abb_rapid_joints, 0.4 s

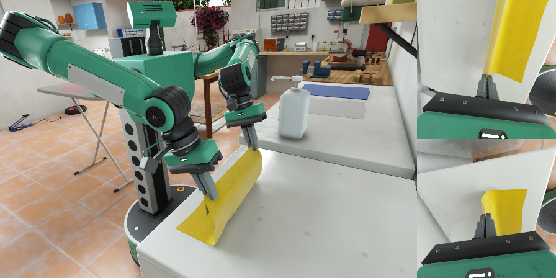R joints -32 127 14 92 -52 49 -86, 632 -493 126, 31 14 -94, -95 -3 -32, 2. L joints 108 -16 -105 62 -83 72 -12, 629 -242 126, 32 -8 -94, -95 -3 -32, 2. Torso joints 545. Camera 869 -847 456, -50 76 -42, 85 53 -6
T_ROB_R: MoveAbsJ [-32.2,126.8,14.3,91.9,-52.0,48.9,-85.7], vmax, fine, tool0;
T_ROB_R: g_MoveTo 2.2;
T_ROB_L: MoveAbsJ [108.3,-15.5,-104.8,61.8,-82.6,72.1,-11.8], vmax, fine, tool0;
T_ROB_L: g_MoveTo 2.2;
Set_torso [545.3];

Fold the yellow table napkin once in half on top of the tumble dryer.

T_ROB_R: MoveAbsJ [-43.0,131.4,17.4,84.3,-46.4,57.4,-88.1], vmax, fine, tool0;
T_ROB_R: g_MoveTo 3.6;
T_ROB_L: MoveAbsJ [100.8,-17.6,-102.8,51.8,-75.8,77.1,-20.3], vmax, fine, tool0;
T_ROB_L: g_MoveTo 3.6;
